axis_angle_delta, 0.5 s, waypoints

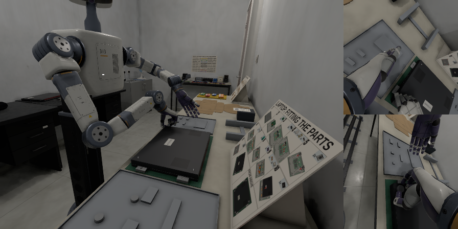R 380 154 19, 2 2 -100, 49 87 3, 14, tips 19 27 106, 17 67 108, 6 45 70, -9 41 62, -21 41 56. L 465 256 110, 30 -81 -50, -54 -58 61, 30, tips 56 -104 74, 27 -143 97, 4 -154 102, -18 -145 97, -40 -123 85. Base. Camera 688 -690 380, -31 90 -30, 94 33 3

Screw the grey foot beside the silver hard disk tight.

right position: 0.0 -0.1 0.0; gripper: 0.5; thumb: -1.3 0.7 0.0; index: 1.2 -0.8 -0.1; middle: 0.0 0.0 -0.1; ring: 0.0 0.0 -0.1; little: 0.0 0.0 -0.1
left position: 0.0 -0.1 0.1; rotation: 0.69 -0.16 0.71 0.4; gripper: 2.9; thumb: 0.1 0.0 0.0; index: 0.0 0.0 0.0; middle: 0.0 0.1 0.1; ring: 0.0 0.0 0.0; little: 0.0 0.0 0.0
base: 0.0 -0.1 0.0
